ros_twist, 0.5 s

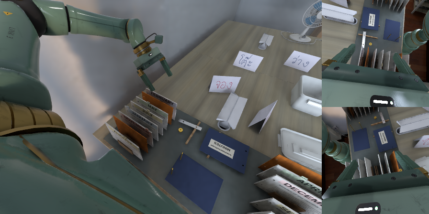R 449 -265 1072, 0 64 -77, 100 0 1, 110. L 465 314 1072, 0 -64 -77, -100 0 -1, 110. Base. Head 37 49. Camera 112 47 1418, 52 39 -76, 60 -80 0

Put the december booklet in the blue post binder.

right_twist: {linear: {x: 0.002, y: -0.001, z: -0.098}, angular: {x: 0.00, y: 0.00, z: 0.00}}
right_gripper: {position: 0.110}
left_twist: {linear: {x: 0.002, y: 0.000, z: -0.098}, angular: {x: 0.00, y: 0.00, z: 0.00}}
left_gripper: {position: 0.110}
cmd_vel: {linear: {x: 0.000, y: -0.001}, angular: {z: -0.001}}
head: {pan: 0.00, tilt: 0.00}
